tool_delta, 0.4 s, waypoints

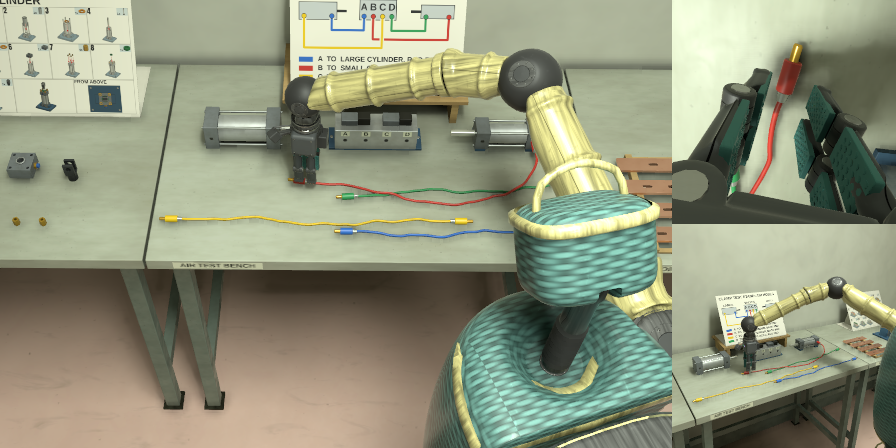R -50 1425 1269, 0 100 0, 15 0 99, 32. Base. Camera 1476, 1 79 61, 100 -1 0

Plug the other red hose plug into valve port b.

R502501530500500499468
